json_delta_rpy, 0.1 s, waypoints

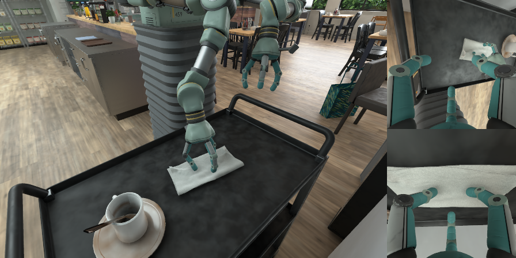R 540 -259 830, 42 -7 -90, 59 78 21, 64, tips 0 -40 146, 35 21 146, -35 20 146. L 515 4 1026, 23 -34 -91, 52 -75 41, 90, tips 0 53 147, 46 -26 147, -46 -26 147. Camera 862 -554 1279, -65 49 -57, 62 79 -2

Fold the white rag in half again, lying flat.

{"right": {"position": {"x": -0.1, "y": -0.2, "z": -2.7}, "rotation": {"roll": 1.1, "pitch": -0.2, "yaw": -0.2}, "thumb": {"thumb_x": 0.0, "thumb_y": 1.5, "thumb_z": 0.2}, "index": {"index_x": -1.3, "index_y": -1.6, "index_z": 0.0}, "middle": {"middle_x": 1.9, "middle_y": -1.0, "middle_z": 0.0}}, "left": {"position": {"x": 0.2, "y": -0.7, "z": -0.2}, "rotation": {"roll": 0.1, "pitch": 0.0, "yaw": 0.0}, "thumb": {"thumb_x": 0.0, "thumb_y": 0.2, "thumb_z": 0.0}, "index": {"index_x": 0.3, "index_y": -0.2, "index_z": 0.0}, "middle": {"middle_x": -0.4, "middle_y": -0.1, "middle_z": 0.0}}}
